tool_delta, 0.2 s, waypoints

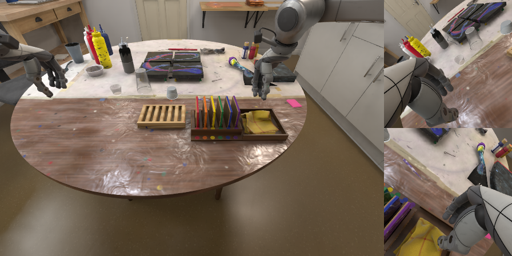R 230 306 509, 1 94 -34, 0 34 94, 33, tips 15 26 134, 25 75 135, 6 76 135, -11 76 131. L -412 263 468, 0 100 0, -8 0 -100, 34, tips 15 -26 134, 25 -76 135, 7 -76 135, -11 -76 131. Base. Head 5 42. Camera 412, 0 67 74, 100 0 0

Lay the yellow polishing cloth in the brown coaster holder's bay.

R499496494500500500500t500500500i500500500m500500500r500500500 L500500500500500500499t500500500i500500500m500500500r500501500 E500500
